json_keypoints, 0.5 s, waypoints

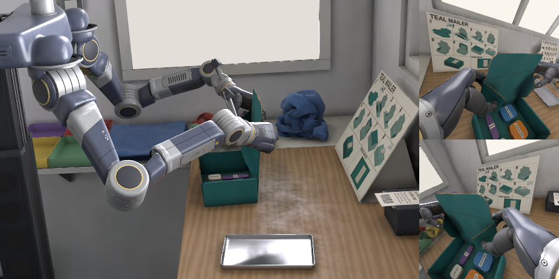R 568 -41 175, -8 78 -62, 99 13 4, 32, tips 14 23 124, 23 70 125, 6 70 125, -10 40 66, -22 39 60. L 569 127 174, -11 -78 -62, -98 17 -4, 32, tips 14 -23 124, 23 -71 125, 6 -70 125, -10 -40 66, -21 -39 60. Base. Camera 340 -1722 810, 6 94 -34, 99 -8 -6
{"right": {"points": [578.0, -133.9, 249.9, 542.2, -44.1, 174.1, 594.0, -37.1, 176.0], "thumb": [14.3, 22.8, 124.3], "index": [23.3, 70.2, 125.2], "middle": [6.4, 70.1, 125.4], "ring": [-9.9, 40.2, 66.2], "little": [-21.6, 38.9, 59.9]}, "left": {"points": [582.1, 220.8, 248.3, 543.2, 131.9, 173.1, 594.6, 123.0, 175.1], "thumb": [14.4, -23.2, 124.4], "index": [23.4, -71.0, 125.5], "middle": [6.3, -69.6, 125.4], "ring": [-9.6, -40.2, 66.1], "little": [-21.3, -39.1, 59.8]}, "base": [0.0, 0.0, 0.000]}

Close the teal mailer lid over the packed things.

{"right": {"points": [578.1, -133.9, 249.7, 545.0, -43.6, 174.1, 591.7, -37.4, 175.8], "thumb": [15.9, 22.8, 124.3], "index": [23.3, 68.9, 125.3], "middle": [6.4, 60.9, 125.4], "ring": [-10.0, 40.3, 66.1], "little": [-21.4, 39.0, 59.9]}, "left": {"points": [582.0, 220.5, 248.2, 553.2, 129.8, 173.4, 584.4, 124.4, 174.6], "thumb": [16.5, -41.6, 119.5], "index": [22.9, -62.0, 123.5], "middle": [5.8, -59.2, 122.3], "ring": [-9.6, -40.2, 64.1], "little": [-21.3, -39.1, 58.2]}, "base": [0.0, 0.2, 0.000]}
